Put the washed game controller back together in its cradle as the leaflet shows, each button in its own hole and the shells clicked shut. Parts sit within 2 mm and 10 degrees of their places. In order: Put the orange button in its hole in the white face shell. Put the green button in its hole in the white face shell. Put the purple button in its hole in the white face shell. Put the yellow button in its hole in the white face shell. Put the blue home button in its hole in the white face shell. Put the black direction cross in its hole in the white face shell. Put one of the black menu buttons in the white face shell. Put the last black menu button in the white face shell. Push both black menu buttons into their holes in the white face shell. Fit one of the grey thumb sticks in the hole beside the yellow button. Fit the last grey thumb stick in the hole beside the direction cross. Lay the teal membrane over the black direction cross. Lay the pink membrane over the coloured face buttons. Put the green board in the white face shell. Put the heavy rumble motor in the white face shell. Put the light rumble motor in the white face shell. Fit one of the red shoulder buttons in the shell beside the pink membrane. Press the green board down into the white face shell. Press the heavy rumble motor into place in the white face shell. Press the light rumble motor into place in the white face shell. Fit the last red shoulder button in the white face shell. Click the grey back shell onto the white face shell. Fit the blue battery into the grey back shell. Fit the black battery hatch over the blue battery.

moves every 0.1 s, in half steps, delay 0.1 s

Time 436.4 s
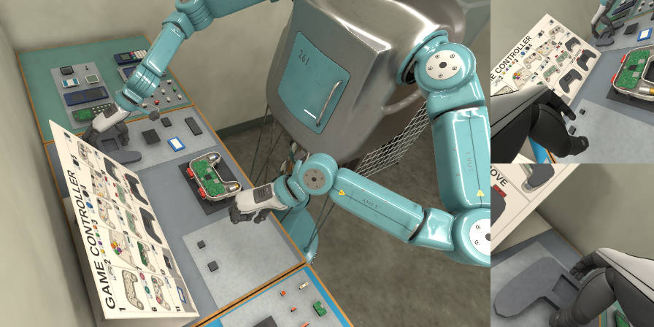C549 R428685412492600495414491449070t515504625i521589626m504588625e480613490 L525662345500600500599500511021t515478624i515428625m507457574e614609314

Rt500504500i500496500m500495500
Rt500504500i500496500m500495500
Rt500504500i500496500m500495500
Rt500499500i500496500m500501500
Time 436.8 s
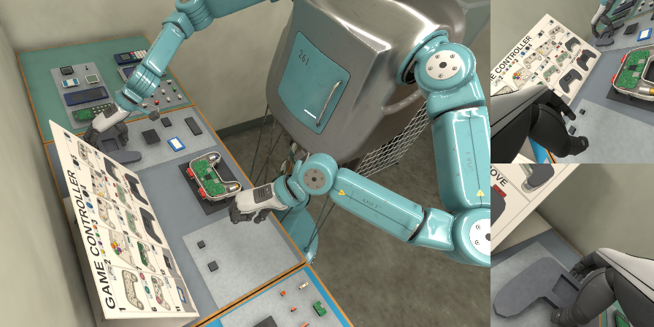C549 R428685412492600495414491449061t515508625i521584626m504583625e480613490 L525662345500600500599500511021t515478624i515428625m507457574e614609314

Ri500495500m500501500
Rt500502500i500499500m500499500
Rt500509500i500498500m500496500
R500494500t501514499i500495499m500495499
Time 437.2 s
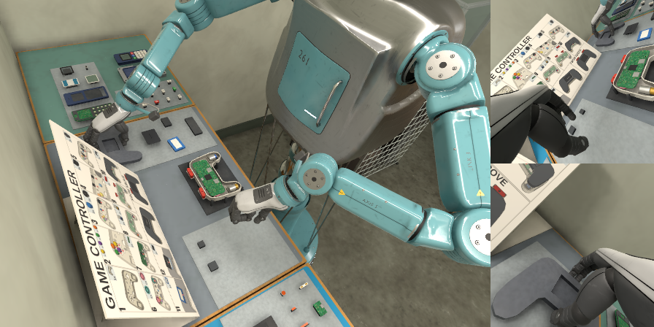C549 R428685412492600495414491449061t515507625i521581626m504583626e480613490 L525662345500600500599500511021t515478624i515428625m507457574e614609314

R501486498t501514499i500493499m500495499
R500474500t500514499i500491499m500494499
R499464502m500493499
R500466500
